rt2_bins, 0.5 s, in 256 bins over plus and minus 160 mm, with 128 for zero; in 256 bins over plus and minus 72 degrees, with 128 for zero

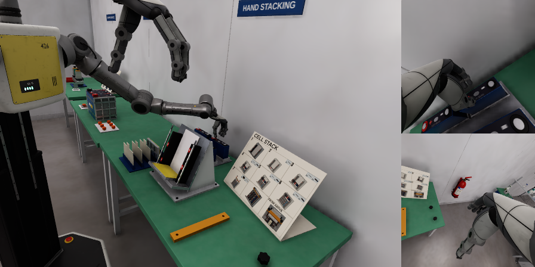R 697 -304 625, 0 0 -100, 100 0 0, 104, tips 9 -10 133, 25 112 135, 7 113 135, -11 113 131. L 717 614 148, 0 0 -100, -67 -75 0, 32, tips 15 -27 134, 25 -75 136, 7 -75 135, -12 -75 131. Base. Camera 886 -698 682, -20 91 -38, 97 24 7

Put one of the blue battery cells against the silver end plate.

0 128 128 128 128 128 128 0 128 128 128 128 128 128 128 128 128 128 128 128 128 128 124 127 128 128 177 128 128 128 128 128 128 128 128 128 128 128 128 128 128 128
